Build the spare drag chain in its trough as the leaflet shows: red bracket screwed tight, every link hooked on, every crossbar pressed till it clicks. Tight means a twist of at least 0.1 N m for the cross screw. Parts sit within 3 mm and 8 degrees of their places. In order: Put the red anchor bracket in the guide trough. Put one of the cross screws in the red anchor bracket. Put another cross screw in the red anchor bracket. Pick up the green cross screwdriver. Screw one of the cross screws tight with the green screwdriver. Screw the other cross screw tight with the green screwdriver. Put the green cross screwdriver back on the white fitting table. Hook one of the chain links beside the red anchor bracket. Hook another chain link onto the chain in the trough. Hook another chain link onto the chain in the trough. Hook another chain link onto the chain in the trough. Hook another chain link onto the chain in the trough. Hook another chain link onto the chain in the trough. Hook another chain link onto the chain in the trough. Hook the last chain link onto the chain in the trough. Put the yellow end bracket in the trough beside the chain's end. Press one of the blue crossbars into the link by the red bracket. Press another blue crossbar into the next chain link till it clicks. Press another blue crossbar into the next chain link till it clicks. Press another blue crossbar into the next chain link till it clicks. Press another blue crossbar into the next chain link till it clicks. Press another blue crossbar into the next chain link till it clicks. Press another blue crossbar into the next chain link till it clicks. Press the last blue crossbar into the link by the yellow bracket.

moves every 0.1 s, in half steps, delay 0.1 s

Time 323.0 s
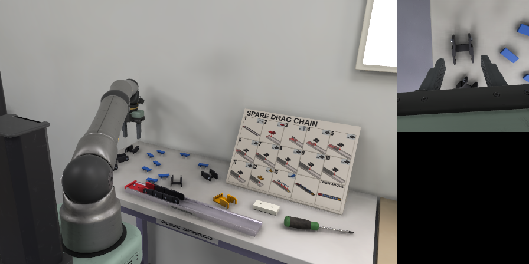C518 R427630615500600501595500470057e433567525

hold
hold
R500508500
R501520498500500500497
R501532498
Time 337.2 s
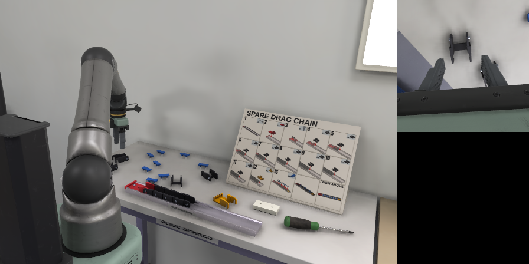C518 R419629588500600500555500417058e426532507

R496504503
hold
hold
R500502500
hold
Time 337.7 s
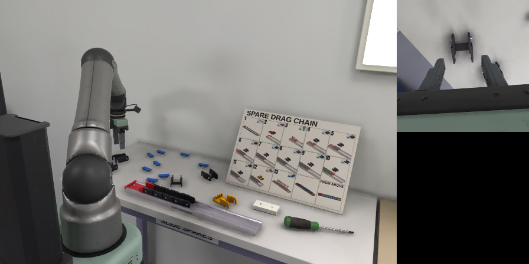C518 R418630588500600500555500417058e426532507

hold
R502508501500500500503
R501518503500500500496
R501528503
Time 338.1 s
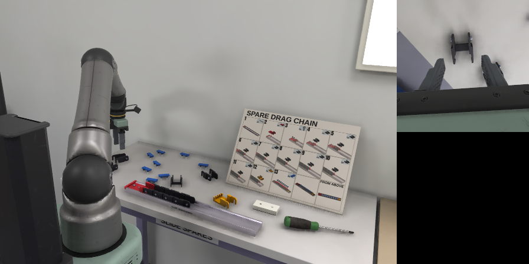C518 R418632588500600500555500417060e426533508

R501536503
R502540501
R502538501
R500526500
